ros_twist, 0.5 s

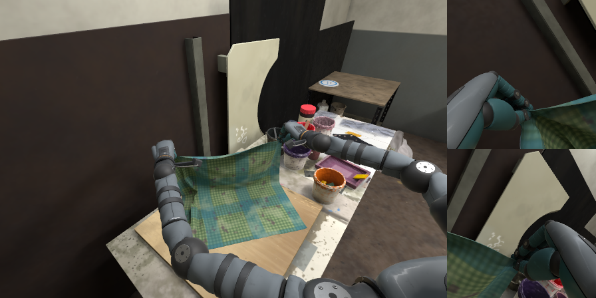R 715 81 295, 53 23 -81, 81 15 57, 0, tips 15 42 125, 24 47 125, 5 47 125, -10 43 56, -22 42 51. L 642 532 295, 63 9 -77, -75 -19 -64, 0, tips 16 -41 125, 25 -49 125, 5 -47 125, -10 -43 56, -22 -42 51. Camera -48 347 803, 81 -2 -58, -5 -100 -3

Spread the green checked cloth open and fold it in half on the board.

right_twist: {linear: {x: -0.086, y: -0.006, z: 0.126}, angular: {x: -0.02, y: 0.01, z: 0.03}}
right_gripper: {position: 0.000}
right_thumb: {thumb_x: 0.000, thumb_y: 0.000, thumb_z: 0.000}
right_index: {index_x: 0.000, index_y: 0.000, index_z: 0.000}
right_middle: {middle_x: 0.000, middle_y: 0.000, middle_z: 0.000}
right_ring: {ring_x: 0.000, ring_y: 0.000, ring_z: 0.000}
right_little: {little_x: 0.000, little_y: 0.000, little_z: 0.000}
left_twist: {linear: {x: -0.088, y: -0.045, z: 0.105}, angular: {x: -0.12, y: 0.13, z: -0.18}}
left_gripper: {position: 0.000}
left_thumb: {thumb_x: 0.000, thumb_y: 0.000, thumb_z: 0.000}
left_index: {index_x: 0.000, index_y: 0.000, index_z: 0.000}
left_middle: {middle_x: 0.000, middle_y: 0.000, middle_z: 0.000}
left_ring: {ring_x: 0.000, ring_y: 0.000, ring_z: 0.000}
left_little: {little_x: 0.000, little_y: 0.000, little_z: 0.000}
